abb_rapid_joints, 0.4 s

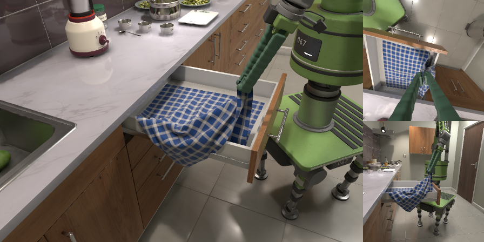R joints -35 37 100 -33 41 83, 631 259 1013, 30 -22 -93, 40 91 -9, 2. Torso joints 73. Camera 1032 887 1440, -24 -75 -61, -94 33 -4
MoveAbsJ [-35.3,37.2,100.3,-33.0,40.6,83.2], vmax, fine, tool0;
g_MoveTo 1.6;
Set_torso [72.6];

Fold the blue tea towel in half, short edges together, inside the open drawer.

MoveAbsJ [-32.4,34.4,104.9,-26.8,39.1,89.2], vmax, fine, tool0;
g_MoveTo 0.4;
